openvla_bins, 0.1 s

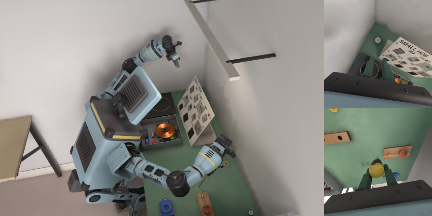R 265 336 1488, -22 77 60, 28 64 -72, 33. L 106 -306 1919, 34 60 73, 44 58 -68, 22. Base. Camera 1454, -8 -72 -68

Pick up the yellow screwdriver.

121 132 128 127 123 134 69 128 128 128 128 128 128 51 128 128 128
